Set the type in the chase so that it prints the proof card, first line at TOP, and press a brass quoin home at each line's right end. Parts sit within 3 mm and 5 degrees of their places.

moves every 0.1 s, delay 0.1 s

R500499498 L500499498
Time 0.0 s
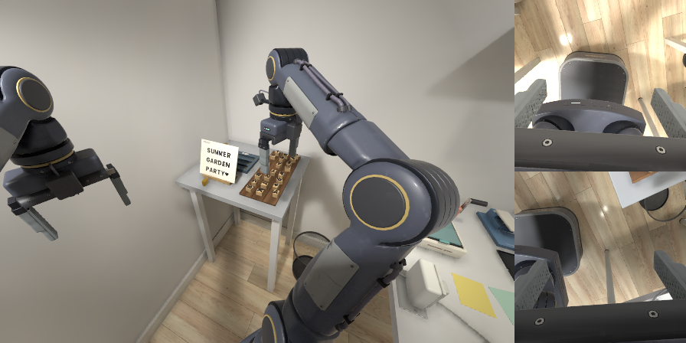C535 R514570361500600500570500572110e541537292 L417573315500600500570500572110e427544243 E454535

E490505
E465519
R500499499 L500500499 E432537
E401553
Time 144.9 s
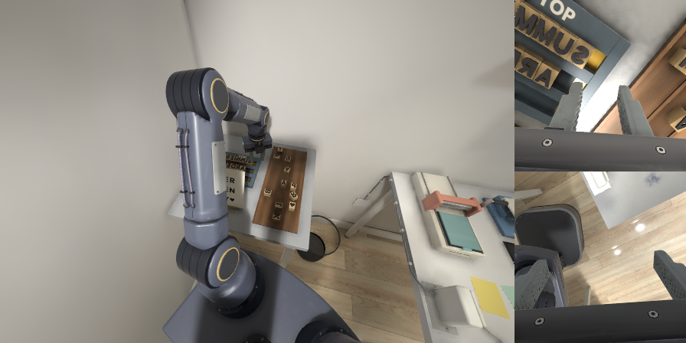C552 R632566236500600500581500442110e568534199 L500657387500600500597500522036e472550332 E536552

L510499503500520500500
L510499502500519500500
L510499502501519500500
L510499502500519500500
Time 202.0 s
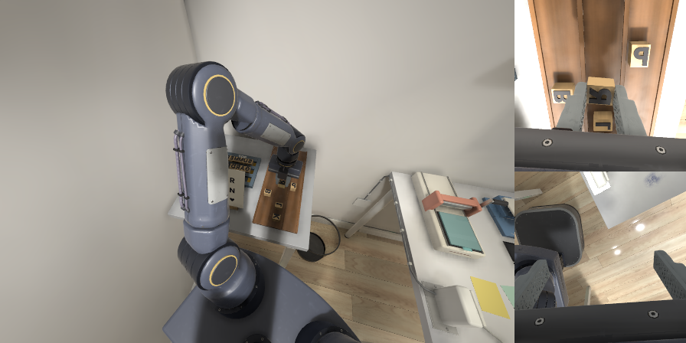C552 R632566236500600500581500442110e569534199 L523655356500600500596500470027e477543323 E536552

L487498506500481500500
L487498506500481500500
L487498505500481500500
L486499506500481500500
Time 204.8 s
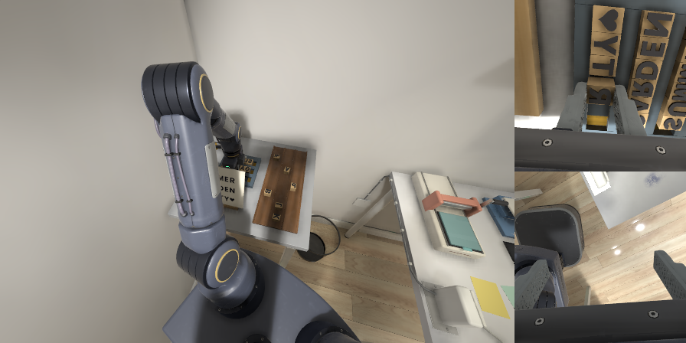C552 R633566236500600500581500442110e569534199 L476663372500600500524500597027e468543324 E536552

hold
L500500500
L500500501
hold
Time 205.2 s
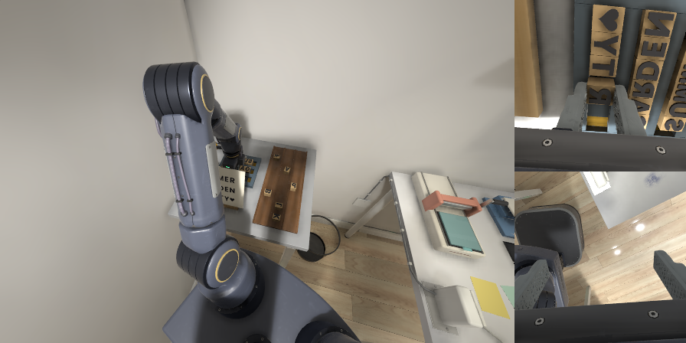C552 R633566236500600500581500442110e569534199 L476663372500600500524500597027e468543324 E536552

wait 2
L499500499
L499501499
L499502498
L500502499
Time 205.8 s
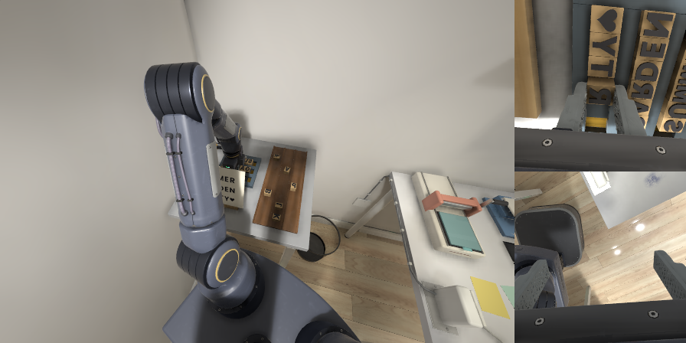C552 R633566236500600500581500442110e569534199 L476663373500600500524500597027e468544324 E536552

L500503499
L500504500
L499505500
L498504500
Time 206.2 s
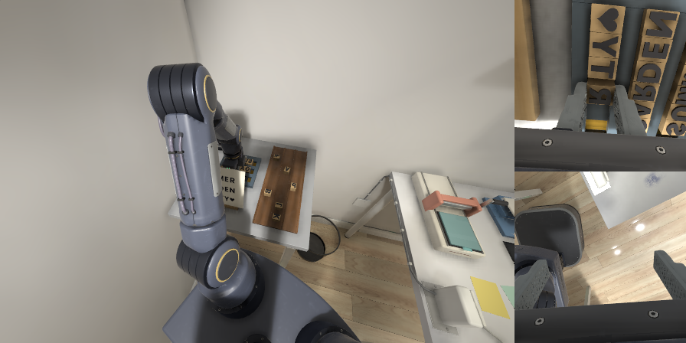C552 R633566236500600500581500442110e569534199 L476665373500600500524500597027e468544325 E536552

L496502500
L496500501
hold
L499499500
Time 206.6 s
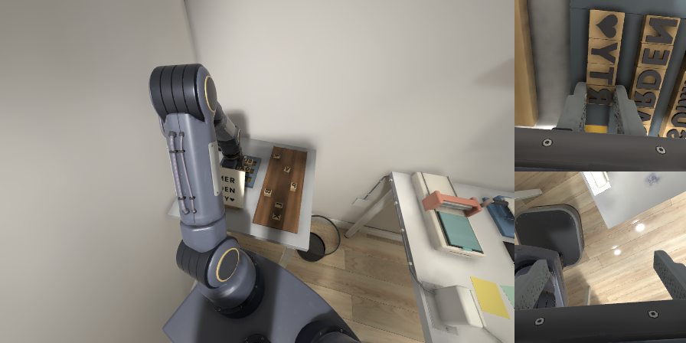C552 R633566236500600500581500442110e569534199 L475666373500600500524500597027e468545326 E536552

hold
hold
L499499500500501500514
L499499500500501500509
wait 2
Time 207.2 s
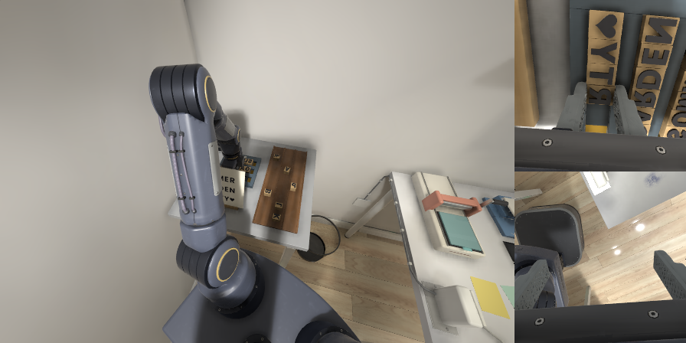C552 R633566236500600500581500442110e569534199 L475666373500600499525501597029e468545326 E536552

hold
hold
hold
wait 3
L499496499
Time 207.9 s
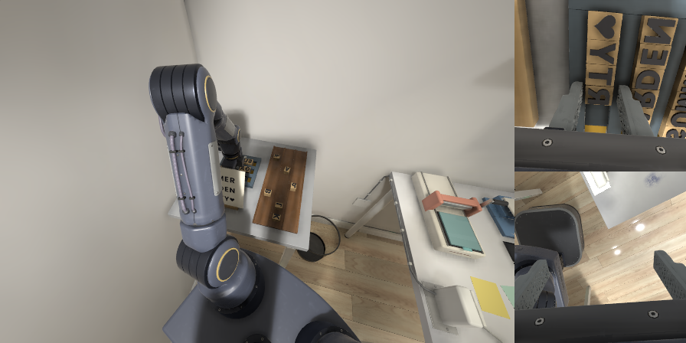C552 R633566236500600500581500442110e569534199 L475666373500600499525501597036e468545326 E536552

L499491499
L502484499
L507479500501502500500
L517482501500508500500
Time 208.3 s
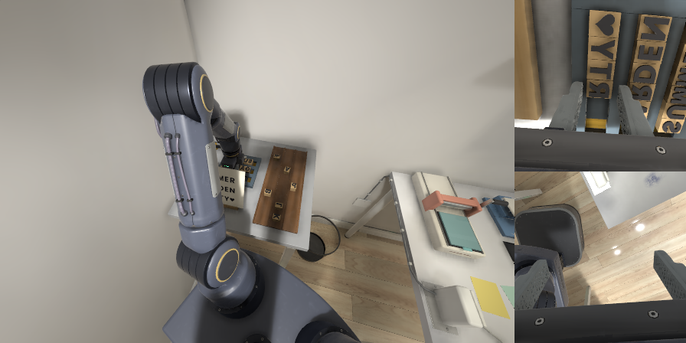C552 R632566236500600500581500442110e569534199 L475662373500600500525500597036e467544324 E536552

L525489503500514500500
L526494503500518500500
L523496503500519499500
L519498502500520499500
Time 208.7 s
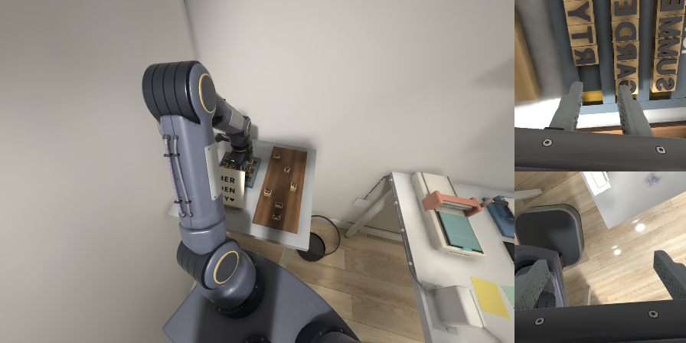C552 R633566236500600500581500442110e569534199 L485657374500600500544500590036e469542322 E536552

L517499502500520500500
L515499501500519500500
L515499501500519500500
L514499501500519500500
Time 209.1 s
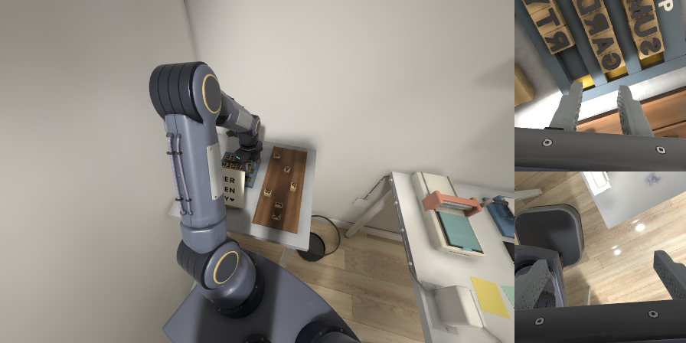C552 R633566236500600500581500442110e569534199 L492657375500600500568500573036e470543324 E536552

L514499501500519500500
L513499501500519500500
L511499501500519500500
L511499501500519499500
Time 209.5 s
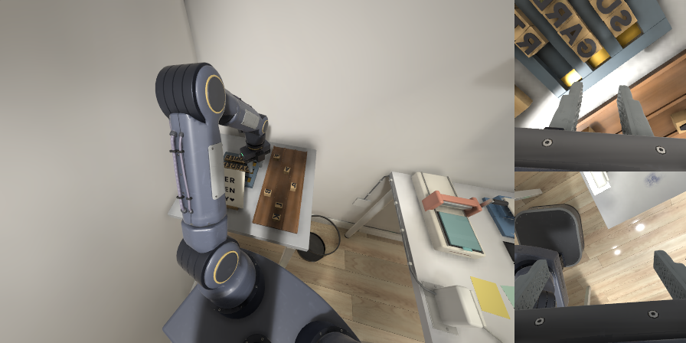C552 R632566236500600500581500442110e569534199 L498657376499600500586501551036e472544325 E536552

L511499501500519499500
L511498501500519500500
L511498501500519500500
L510499501500519500500
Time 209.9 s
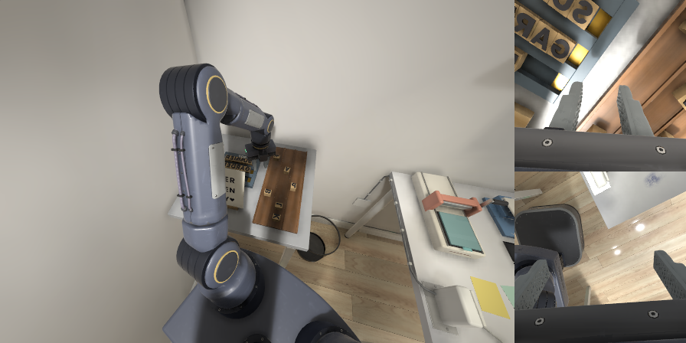C552 R632566236500600500581500442110e569534199 L503656377500600500597500525036e472545327 E536552

L509500501500519500500
L509500501500519500500
L510500501500519500500
L510500501500519500500
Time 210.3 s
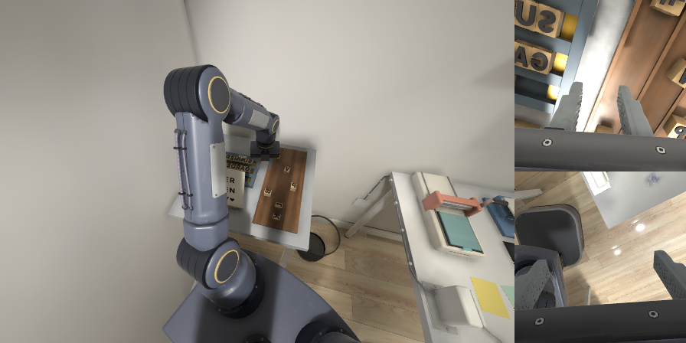C552 R632566236500600500581500442110e569534199 L508657378499600499600501494036e473547329 E536552

L510500501500519499500
L509500501500519499500
L508499500501519500500
L509499500501519500500
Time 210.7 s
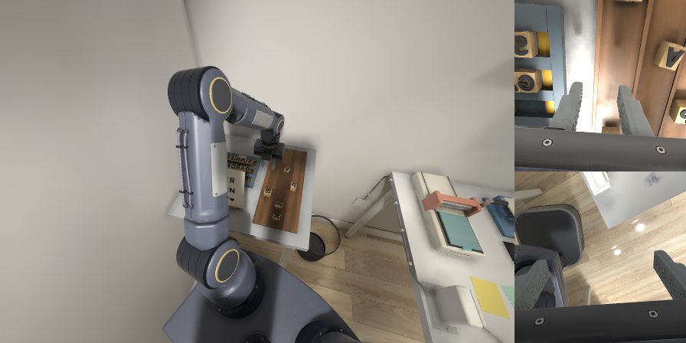C552 R632566236500600500581500442110e569534199 L511657378500600499595500470036e474548331 E536552

L509500500500519500500
L508500501500519500500
L508500501500519500500
L508500500500519500500
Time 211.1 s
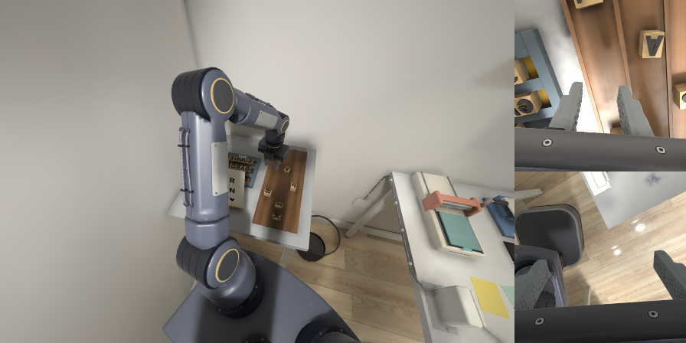C552 R632566236500600500581500442110e568534199 L515657379500600500583500444036e474549332 E536552

L508500500500519500500e498506507
L508500501500519500500
L508501501500519500500
L508500501500519500500
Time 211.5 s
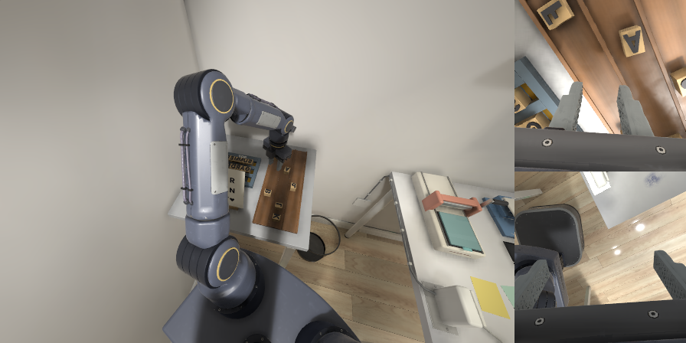C552 R632566236500600500581500442110e569534199 L519657379500600500564500424036e474551335 E536552

L507500500500519500500
L508500500500519500500
L508500500500519499500
L507500501500519499500
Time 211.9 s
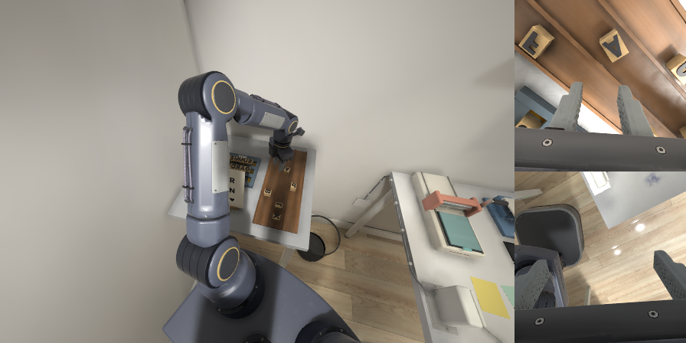C552 R632566236500600500581500442110e569534199 L522658379499600500541500409036e475553337 E536552

L506500501500519500500
L507500501500519500500
L508500500500519500500
L507501500501519500500
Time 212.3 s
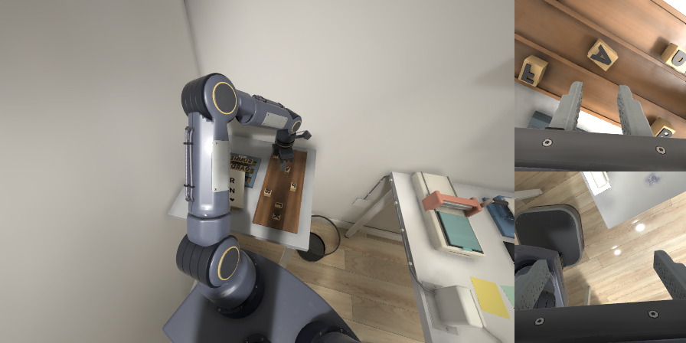C552 R632566236500600500581500442110e568534199 L525658380500600500513500401036e475555339 E536552

L507501500501519500500
L507501500500519500500
L507501500500519500500
L507501501500519500500
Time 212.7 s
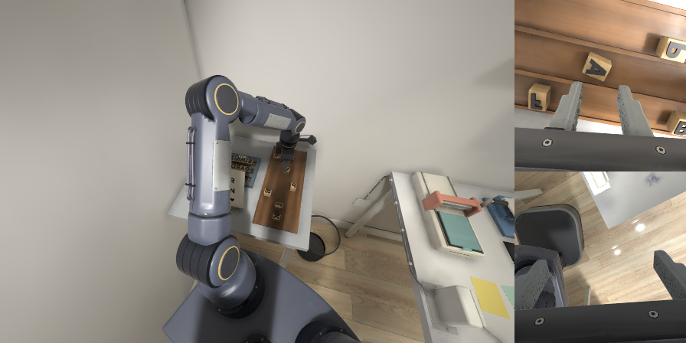C552 R632566236500600500581500442110e568534199 L529659380499600500482500402036e476558341 E536552

L507501501500518500500
L507505501500517500500
L505509500500513499500
L503513500500508499500
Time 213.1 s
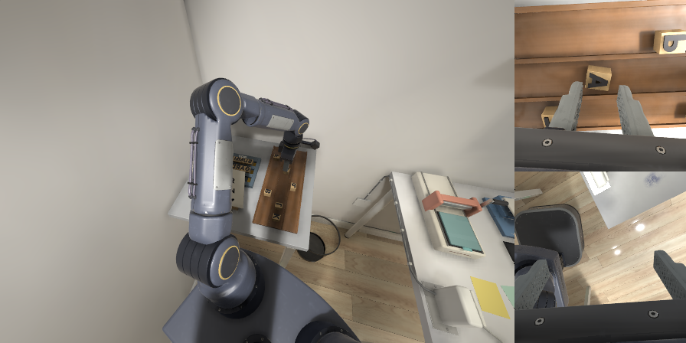C552 R632566236500600500581500442110e568534199 L532660381499600500461500408036e477560343 E536552

L500515500
L499513500
L499508500
hold
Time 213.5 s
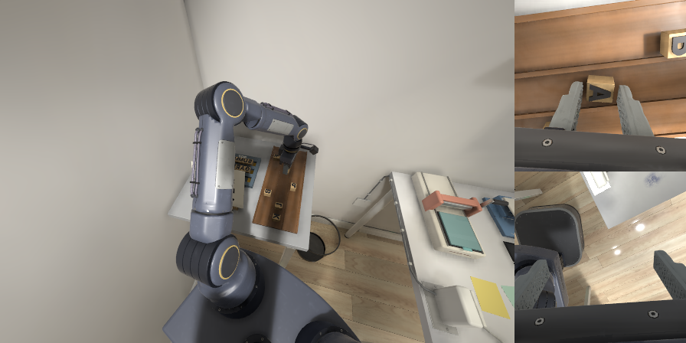C552 R632566236500600500581500442110e568534199 L532666381500600500457500410036e478563345 E536552

L499500499
hold
hold
L500499499500500500487
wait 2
L499500500
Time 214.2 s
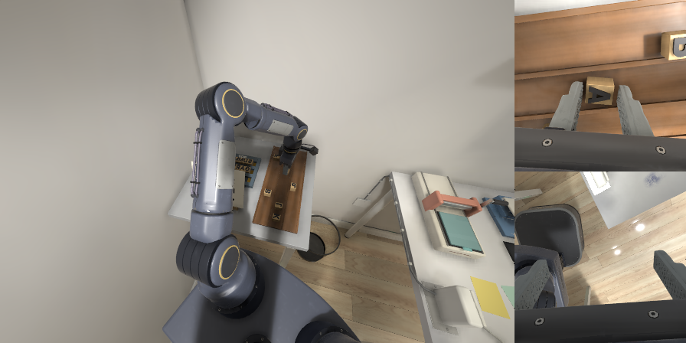C552 R632566236500600500581500442110e568534199 L532666381500600500457500410036e478563345 E536552

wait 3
L499500499500500500495
hold
hold
L499496500
L499491500
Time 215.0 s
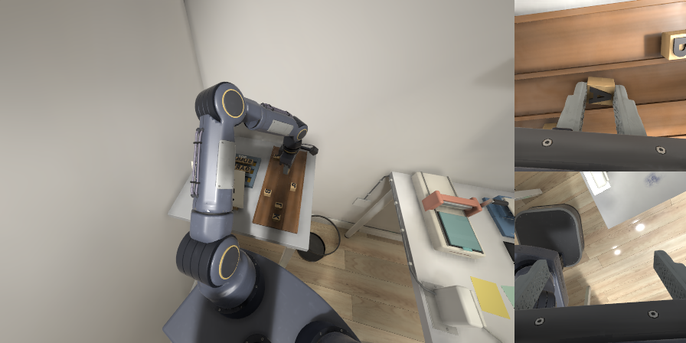C552 R632566236500600500581500442110e568534199 L532666381500600500457500410027e478563345 E536552

L500482500
L499477499501498500500
L495480498500492500500
L491488498500485500500
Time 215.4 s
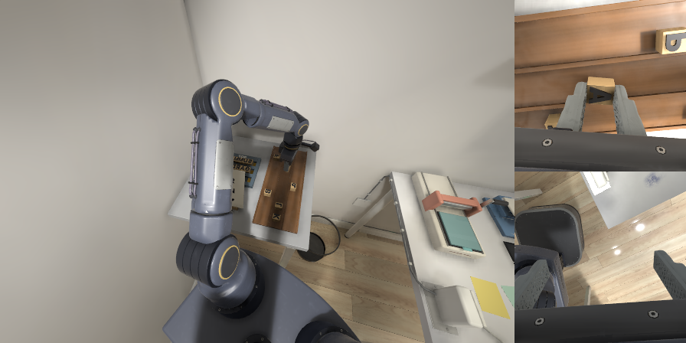C552 R632566235500600500581500442110e568534199 L532659381500600500459500409027e476559342 E536552

L489493498500481500500
L490496497500481500500
L489496497500481500500
L489497497500481500500
